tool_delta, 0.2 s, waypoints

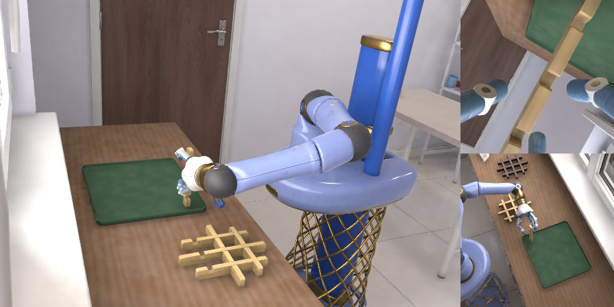R -62 534 1097, -34 33 88, -93 1 -36, 60, tips 0 -38 147, 33 19 146, -33 19 146. Base. Camera 1436, 4 40 92, 100 -10 0

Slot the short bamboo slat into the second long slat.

R490501499499515500506t500497500i502501500m497502500 B500500500
